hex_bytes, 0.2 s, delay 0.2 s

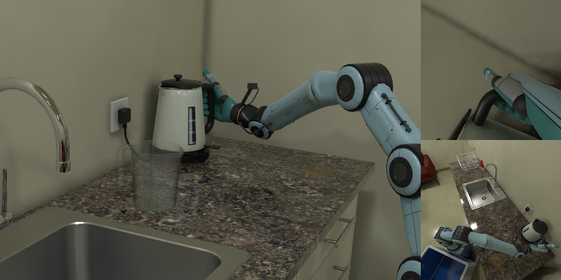R -51 421 2019, -99 -16 -5, -5 -1 100, 0, tips 78 114 95, 24 50 87, 6 51 85, -13 46 78, -30 44 70. Camera 593, 1 27 96, 100 -5 0

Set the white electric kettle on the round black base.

800800800800800800FFF8008008008058858C07FD8618BC7F78638A27F78818A7
